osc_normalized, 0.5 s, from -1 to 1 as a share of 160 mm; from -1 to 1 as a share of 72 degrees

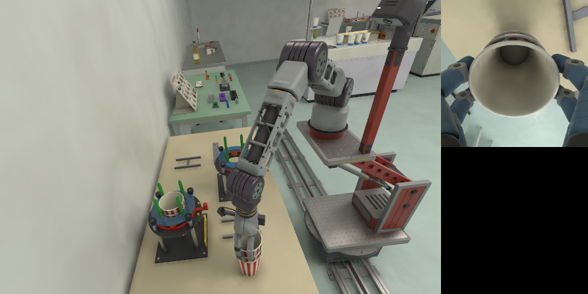R 696 479 170, 1 1 -100, -35 -94 -1, 83, tips 18 -51 147, 18 48 147, -18 48 147, -18 -48 147. Base. Camera 742 892 830, 1 -83 -56, -99 6 -11

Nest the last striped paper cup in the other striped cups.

[0.000, 0.000, -0.035, 0.000, 0.000, 0.000, -0.33, 0.000, 0.000, 0.000, 0.000, 0.000, 0.000, 0.000, 0.000, 0.000, 0.000, 0.000, 0.000, 0.000, 0.000, 0.000]
